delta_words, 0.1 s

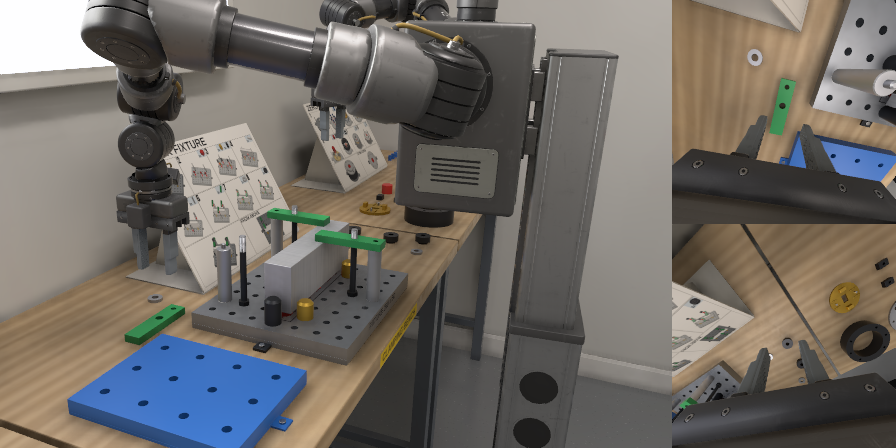R -2 272 1525, 0 100 1, 70 0 71, 41. L -293 399 961, 1 100 0, 93 -1 -38, 47. Base. Camera 514, 1 32 95, 100 -3 0

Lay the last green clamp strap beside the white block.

R right 0 tipaway 0 L down 40 away 1 tipaway 0 B500500500
